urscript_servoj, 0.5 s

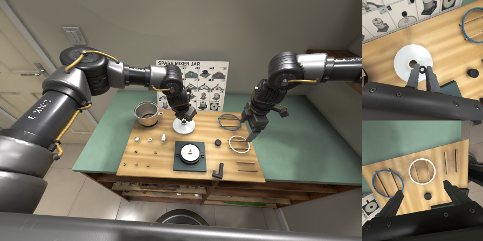R joints 108 36 -116 111 -71 9 72, 496 -266 144, 0 0 -100, -100 -1 0, 96. L joints 94 6 -107 89 -60 -11 136, 587 -4 102, 30 -21 -93, -57 -82 0, 17. Torso joints 807. Base. Camera 128 4 619, 65 3 -76, 5 -100 0
servoj([1.8866, 0.6303, -2.0224, 1.9319, -1.2371, 0.1519, 1.2620]) # right
rq_move(32) # right
servoj([1.6463, 0.1130, -1.8605, 1.5459, -1.0387, -0.1967, 2.3822]) # left
rq_move(217) # left
set_torso([0.807])
set_base([0.000, 0.000, 0.0000])

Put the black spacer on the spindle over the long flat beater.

servoj([1.8850, 0.6308, -2.0232, 1.9311, -1.2362, 0.1500, 1.2610]) # right
servoj([1.6955, 0.1582, -1.7989, 2.0006, -1.0847, -0.2471, 2.4004]) # left
rq_move(254) # left
set_torso([0.808])
set_base([0.000, 0.000, 0.0004])
